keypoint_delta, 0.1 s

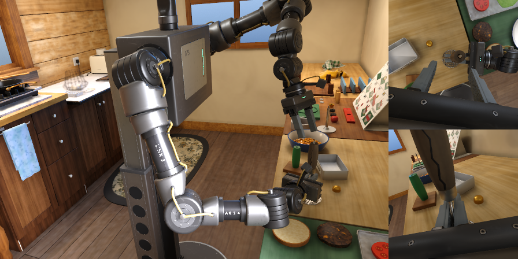R 357 556 842, 65 14 75, 76 0 -65, 5. L 333 395 860, 25 91 -32, -77 -2 -63, 59. Base. Camera 632, -3 39 92, 100 7 0

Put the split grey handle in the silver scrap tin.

R500500501504500496497500503 L494502496502500503499498493 B500500500
